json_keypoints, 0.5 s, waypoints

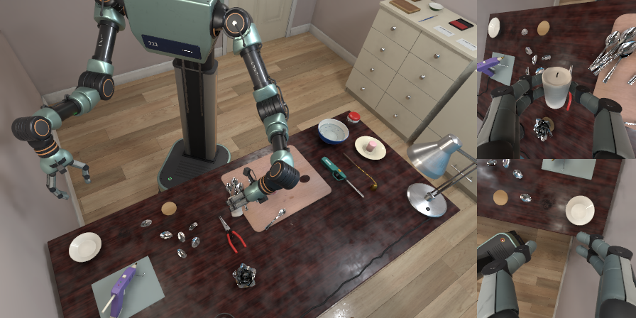R 672 -146 965, 17 30 -94, 87 -50 0, 62, tips 0 -40 146, 12 39 146, -12 39 146. L 560 381 928, 11 -55 -83, -76 49 -43, 34, tips 0 26 145, 12 -25 146, -12 -25 146. Camera 1046 450 1830, -60 -10 -80, -25 97 7
{"right": {"points": [650.9, -181.8, 1077.6, 636.0, -125.6, 964.9, 707.0, -166.6, 964.9], "thumb": [0.0, -40.3, 145.7], "index": [11.5, 38.8, 146.4], "middle": [-11.5, 38.8, 146.4]}, "left": {"points": [546.8, 446.9, 1027.9, 539.6, 394.7, 916.8, 580.5, 368.1, 939.7], "thumb": [0.0, 25.6, 145.1], "index": [11.5, -25.2, 146.2], "middle": [-11.5, -25.5, 146.1]}}

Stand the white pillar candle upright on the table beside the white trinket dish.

{"right": {"points": [651.1, -182.4, 996.3, 636.2, -126.2, 883.6, 707.4, -167.3, 883.7], "thumb": [0.0, -40.1, 144.9], "index": [11.5, 39.2, 146.4], "middle": [-11.5, 39.2, 146.4]}, "left": {"points": [547.0, 446.5, 946.9, 545.7, 390.6, 839.0, 575.2, 371.4, 855.6], "thumb": [0.0, 13.6, 141.7], "index": [11.5, -15.9, 144.0], "middle": [-11.5, -16.1, 143.9]}}
